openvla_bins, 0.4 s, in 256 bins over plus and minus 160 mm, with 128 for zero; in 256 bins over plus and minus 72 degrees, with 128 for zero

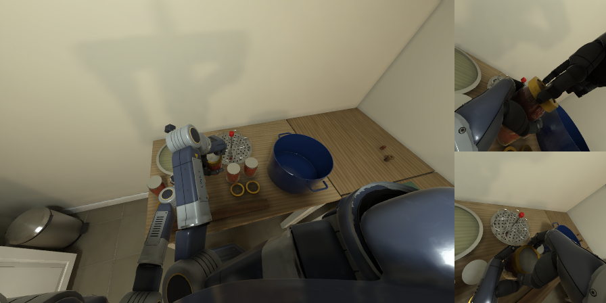R -59 18 615, 0 62 79, 57 -64 51, 63, tips 16 8 124, 24 86 126, 6 86 126, -10 43 56, -22 42 51. L -37 51 663, 97 -14 19, 23 77 -59, 50, tips 16 -12 124, 21 -79 125, 4 -75 126, -12 -79 122, -28 -87 109. Base. Camera 744, 0 -61 -79

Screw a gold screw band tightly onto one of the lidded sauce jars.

128 128 128 128 128 128 127 127 128 128 128 128 128 128 128 128 128 128 128 128 128 128 128 128 128 128 128 128 192 127 139 128 128 117 128 128 115 127 128 117 128 129 121 126 128 128 128
